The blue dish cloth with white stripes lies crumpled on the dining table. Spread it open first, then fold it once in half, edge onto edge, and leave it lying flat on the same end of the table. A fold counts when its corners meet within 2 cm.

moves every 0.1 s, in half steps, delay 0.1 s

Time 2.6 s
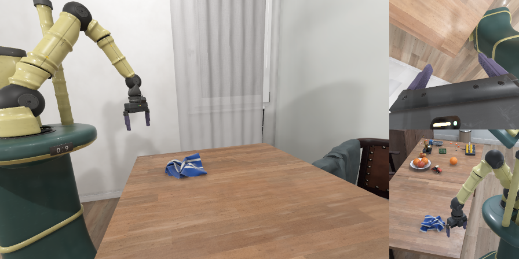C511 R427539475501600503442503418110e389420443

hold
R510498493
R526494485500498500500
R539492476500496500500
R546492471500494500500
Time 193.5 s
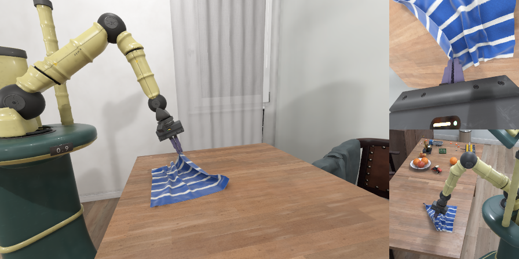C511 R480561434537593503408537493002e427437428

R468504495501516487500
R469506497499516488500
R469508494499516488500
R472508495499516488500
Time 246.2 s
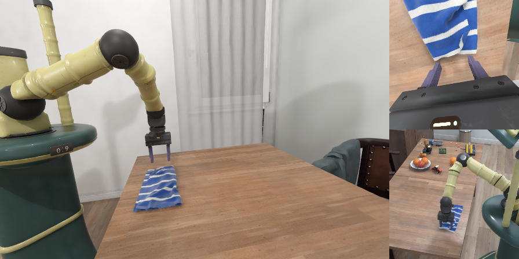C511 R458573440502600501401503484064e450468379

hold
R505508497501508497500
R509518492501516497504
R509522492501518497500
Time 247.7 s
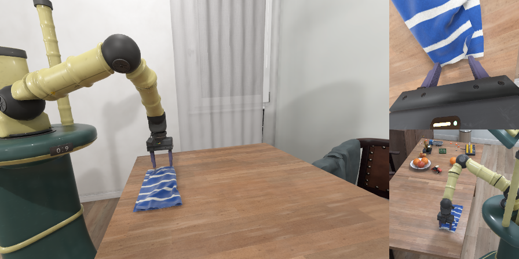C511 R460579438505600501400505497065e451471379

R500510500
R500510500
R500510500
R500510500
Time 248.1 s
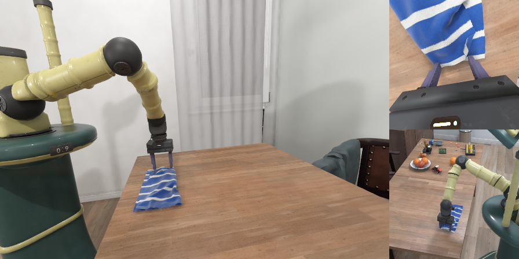C511 R460581438505600501400505497065e452473380

R499512498
R500500500
hold
R500500500
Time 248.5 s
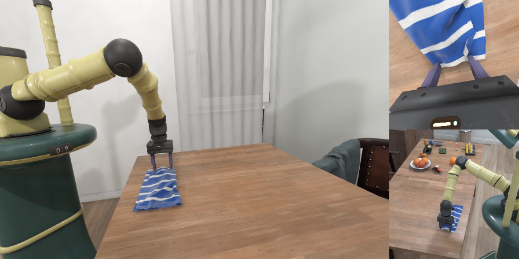C511 R460582438505600501400505497065e452473380

hold
hold
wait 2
R499502498
R500504500499500503500
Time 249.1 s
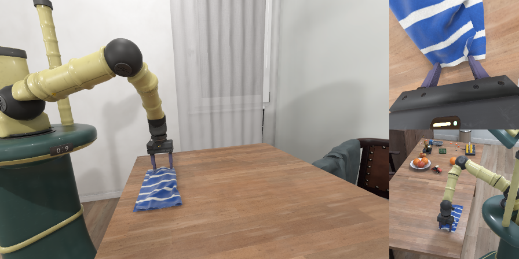C511 R460582438505600501400505497065e452473380

hold
R500504500
hold
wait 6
R500504500500500500504
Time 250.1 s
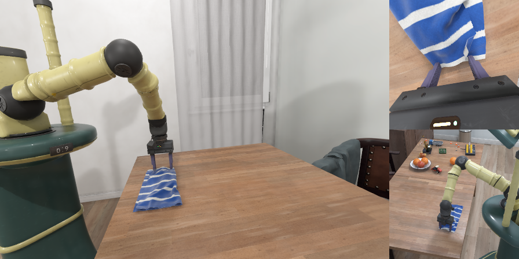C511 R460582438504600501400504497065e452474380

R503506501
R504504499500500500506
R506504501
R506504501500500500504
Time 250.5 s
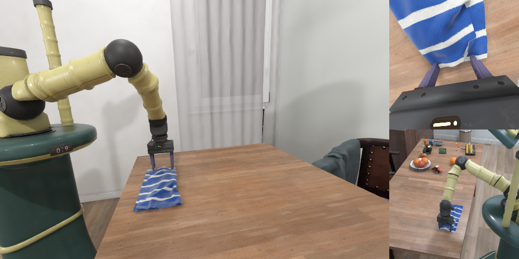C511 R460582438504600501400504497073e452474380

R507504500
R507504500500500500504
hold
R506504501500498500504
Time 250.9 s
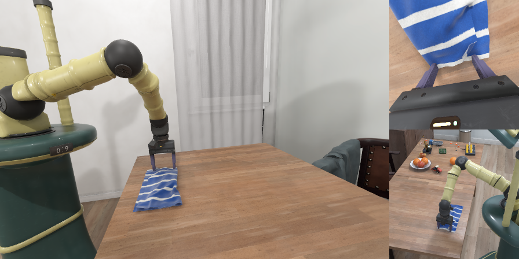C511 R462582438504600501400504497081e452474380

R506506501
R506504501500500500504
R507504500
R507504500500500500504
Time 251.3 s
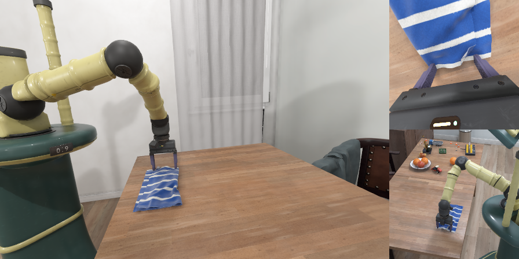C511 R462582438504600501400504496089e452474380

R507504500
R506504501500498500505
R506504501
R506504501500500500504
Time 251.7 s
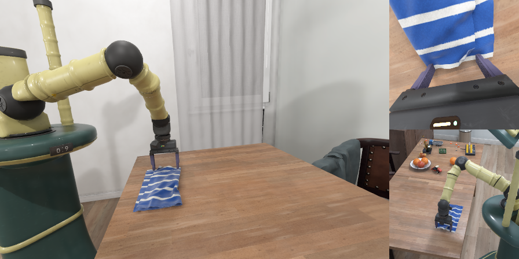C511 R463582438504600501400504495098e452475380

R506504501
R506504501500498500504
R506504501
R506504501500500500504
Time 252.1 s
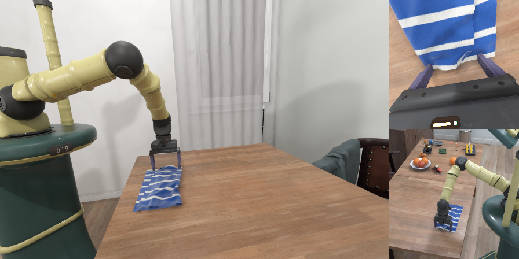C511 R464582438504600501400504495106e452475380

R507504500
R506504501
hold
hold
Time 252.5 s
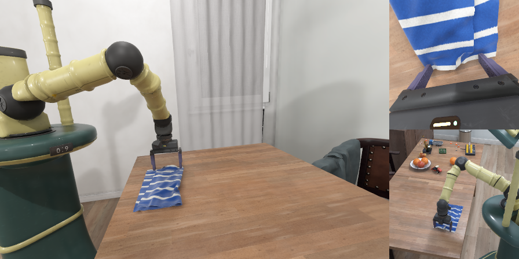C511 R465582438504600501400504495110e452475380

hold
R503490501
R503478501500500500492
R500472500500508500500
R499474498500520500490
R499480496500526500500
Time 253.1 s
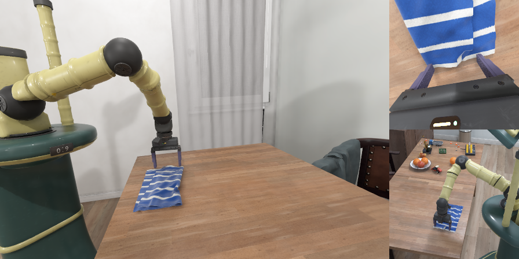C511 R465578438503600501400503497102e452472379

R499482496500526500491
R497484495501528502500
R498488494501528502489
R498494494502528503500
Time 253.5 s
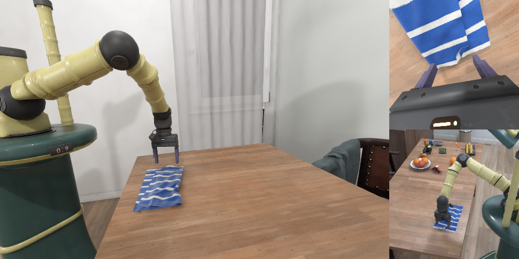C511 R465575437503600500401503515086e450469378

R497498495504530507488
R495500496504528509500
R494502495504528509489
R496500493506528508500
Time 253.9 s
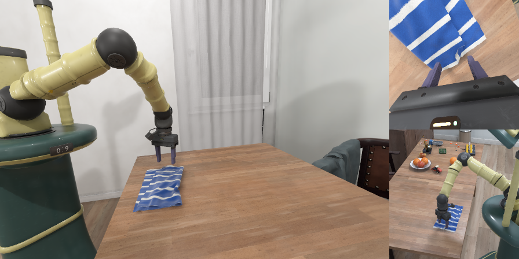C511 R464574436499600502408498538063e450468376

R497500495507528510490
R495500496507526510500
R497500495506524508491
R496500493504524507500
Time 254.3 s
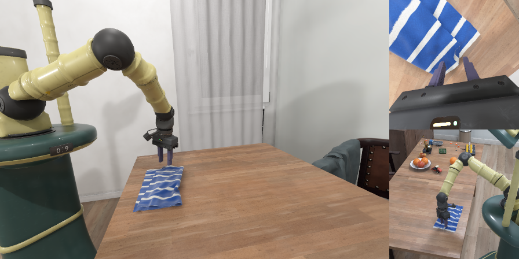C511 R463574434493599508418490557042e449470371

R496502493503522508493
R497502495503520508500
R496500498503516505500
R497500499502510503500
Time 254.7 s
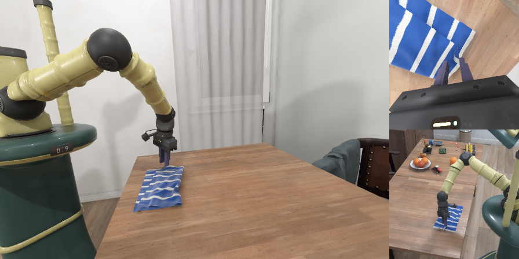C511 R462574433489599512430484569026e448471368

R499500498
R502500499500500500500
R500498500
hold
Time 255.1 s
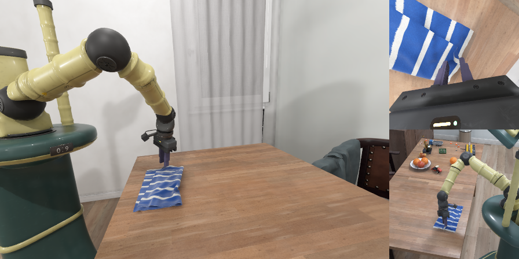C511 R461575433488598514433482572026e448471367

hold
R498504501
R496510501500500500503
R494512502
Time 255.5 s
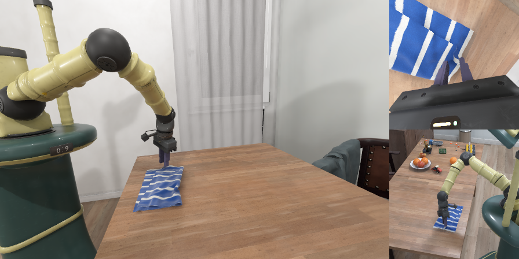C511 R461575433488598514433482572026e448471367

R494512502500500500495
R495514503
R495514503500500500495
R494512502
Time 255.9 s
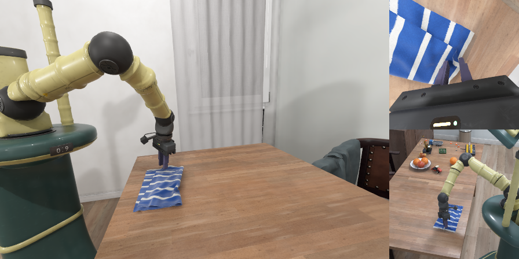C511 R460578434488598514433482572023e449473368

R496510501
hold
R498502501
R498500501500500500495
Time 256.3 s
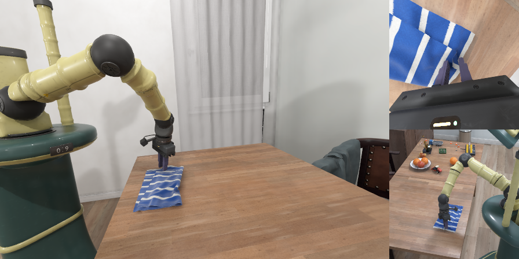C511 R459580434488598514433482572023e450474368

hold
R500500500500500500496
hold
R500500500500500500496
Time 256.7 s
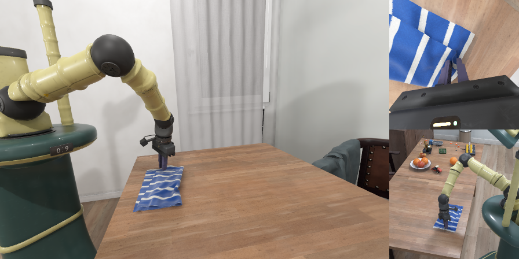C511 R459580434488598514433482572014e450474369

hold
R498500501
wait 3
R500500500500500500503
R500500500500500500503
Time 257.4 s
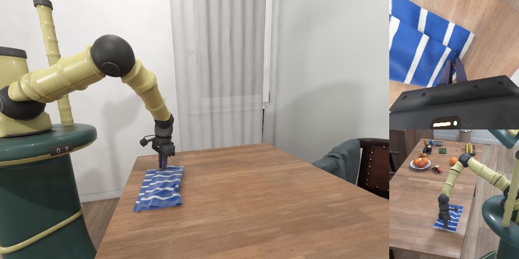C511 R459580434488598514433482572010e450474369

R500500500500500500495
hold
R499498498500500500495
hold
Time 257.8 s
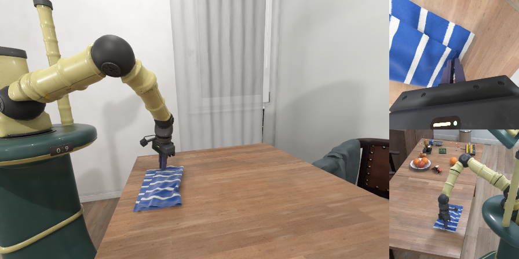C511 R459580434488598514433482572006e450474369

R498500501
hold
hold
hold
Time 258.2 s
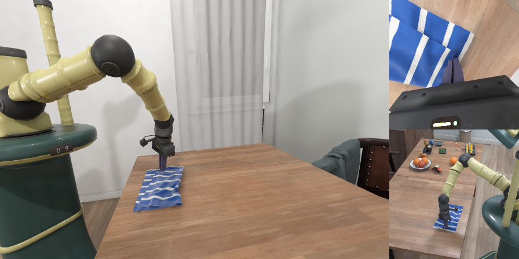C511 R459580434488598514433482572002e450474369

R498490501498500497500
R498480501496498493500
R497476502493498493500
R498474501493498493500
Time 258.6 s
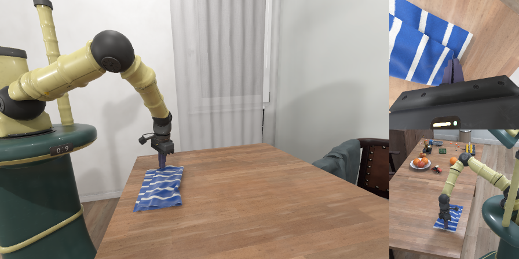C511 R459578434491599511432486572002e449471370

R497472499493498493500
R501468497493498493500
R504466495493498493500
R506466491493498493500
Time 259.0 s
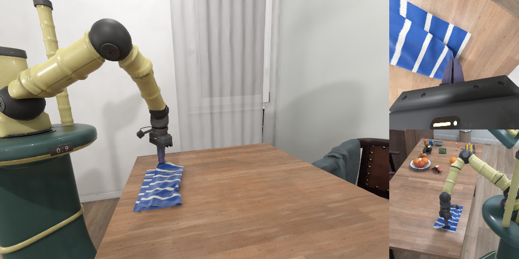C511 R459571434496600506430494571002e447464374

R508466490493498493500
R510464490493498493500
R512466489493498493500
R513468491493498493500
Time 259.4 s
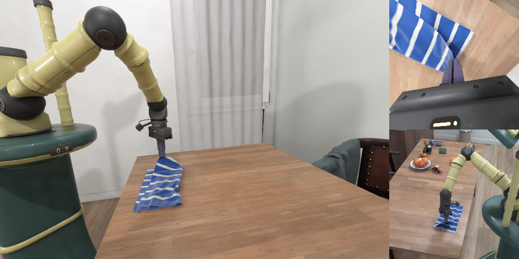C511 R461563432502600500429501571002e444456375

R515470490493498493500
R515472490493498493500
R515474490494498495500e489484498
R513476491494498495500
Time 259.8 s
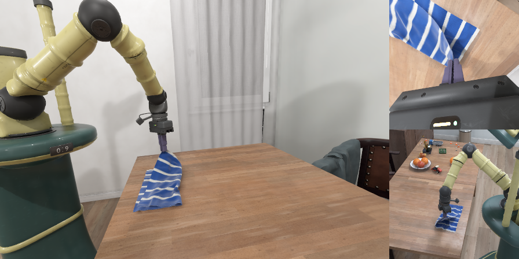C511 R464557430507600495428508569002e441450377

R515478490494498495500
R513482491497498495500
R508490494498498497500
hold
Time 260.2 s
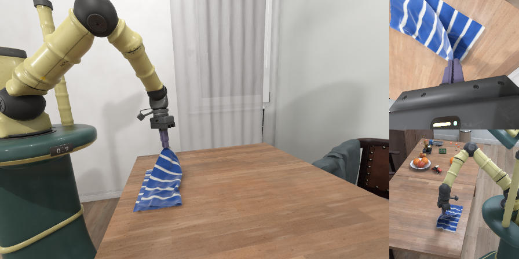C511 R466553428510599492428513568002e439447376

R500498500
hold
hold
hold
R496496501498500497500
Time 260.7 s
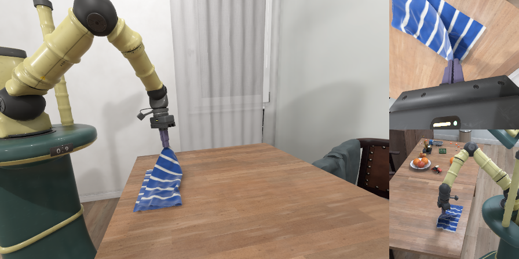C511 R466552428511599491427514567002e439447377

R491494501496500493500
R488492503492498491500
R486494505492498491500
R486494505492500491500
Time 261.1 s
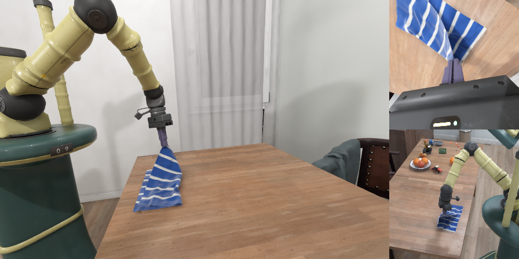C511 R464551428516598487428520566002e438444380

R485496503490498490500
R485496503490498490500
R485498506490500490500
R483502507489500488500
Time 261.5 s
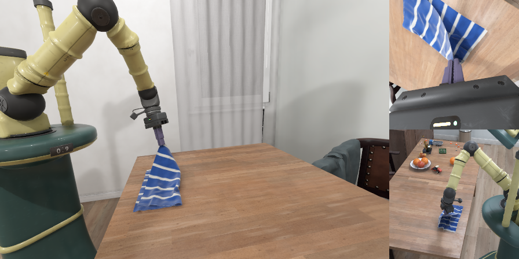C511 R461550429523595481429530564002e436441386

R483504507489498488500
R483508507489498488500
R482514505489500488500
R482518505489500488500
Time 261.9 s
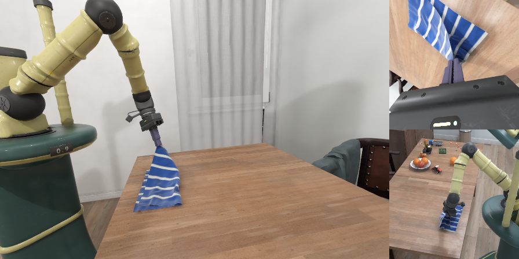C511 R457552431531591473432541561002e436440395

R482520505489498488500
R482522505489498488500
R485524506489498488500
R485522506490500490500
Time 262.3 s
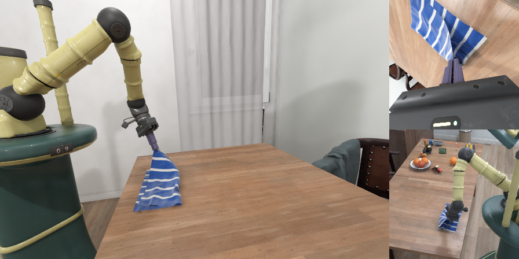C511 R453557432539586466435552556002e438444405

R483520504492500491500
R485520506494498492500
R487522506494498492500
R487522506493500490500
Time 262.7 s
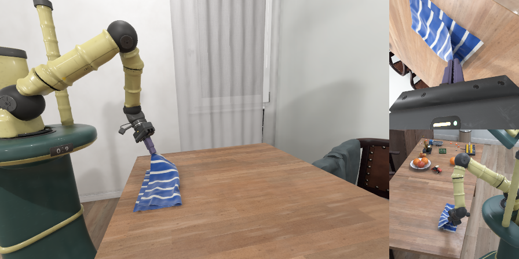C511 R450561434545581462439559552002e441449414

R487522506493500490500
R487522506493498493500
R489520505494498495500
R489520502496500493500
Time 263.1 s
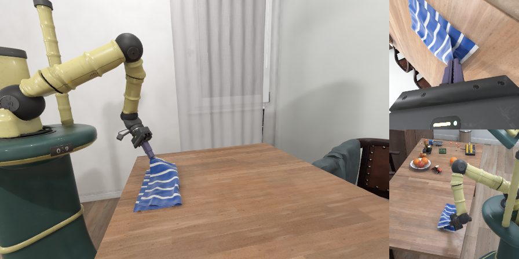C511 R447566435550576458442565549002e442456423

R488520503496500493500
R489518505494498495500
R491518504494498495500
R492518503497498495500
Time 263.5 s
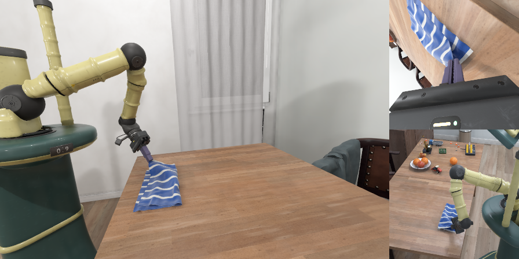C511 R445571436554572456445570546002e443462429

R494516502498498497500
R494514502498498497500
R494514502498500497500
R497508502498500497500
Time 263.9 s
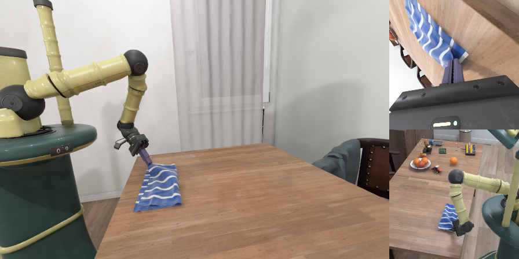C511 R444574437556569455446572544002e443467434

hold
hold
hold
R499504498
R498506497
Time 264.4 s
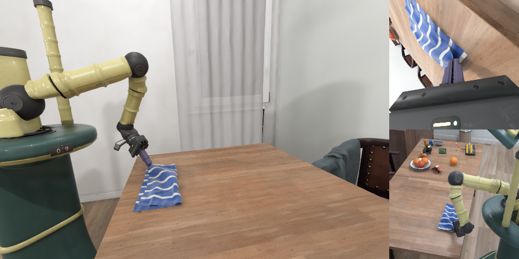C511 R444575437557568455447573543002e442469435

R496510498
R496512498
R496512498
R496510498
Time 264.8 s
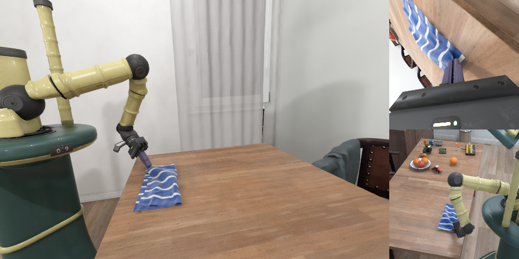C511 R443577436557568454447573543002e443471436

R496508498
R498508497e507512496
hold
R499502498
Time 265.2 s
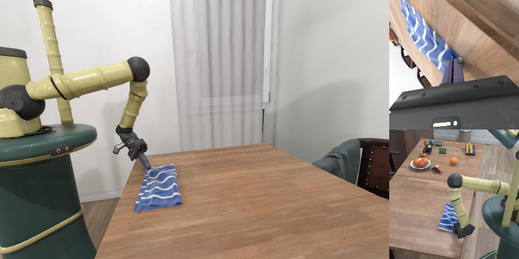C511 R442579436557568455447573543002e444474436

hold
hold
R502498499500500500514
R503494498500500500510
